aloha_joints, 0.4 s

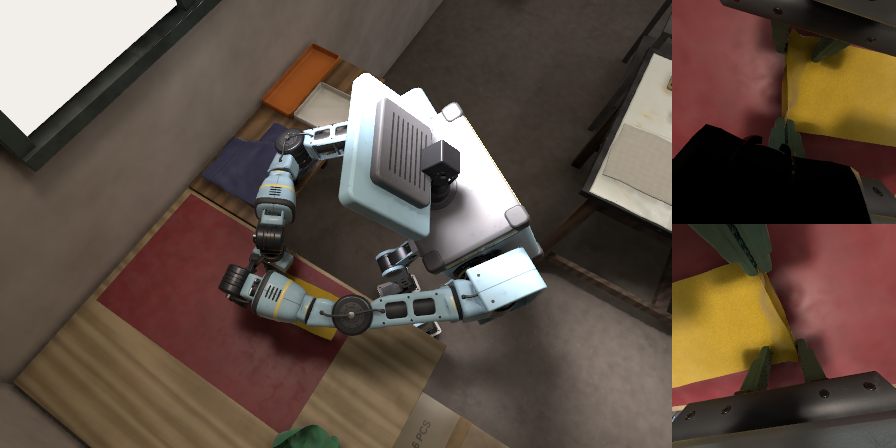R joints 96 28 -74 96 68 -89 25, 529 -98 16, 8 9 -99, 64 -77 -2, 36. L joints 108 -10 -78 35 79 -92 -97, 606 -33 37, -12 -5 -99, -64 77 4, 2. Torso joints 382. Base. Camera 529 425 1364, -16 -41 -90, -93 36 0
[1.884, -0.170, -1.355, 0.603, 1.377, -1.604, -1.687, 0.02, 1.668, 0.486, -1.296, 1.681, 1.186, -1.562, 0.430, 0.33, 0.382, 0.000, 0.000, 0.000]

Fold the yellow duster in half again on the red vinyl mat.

[1.884, -0.170, -1.355, 0.603, 1.377, -1.604, -1.687, 0.00, 1.668, 0.484, -1.296, 1.680, 1.185, -1.562, 0.431, 0.26, 0.382, 0.000, 0.000, 0.000]
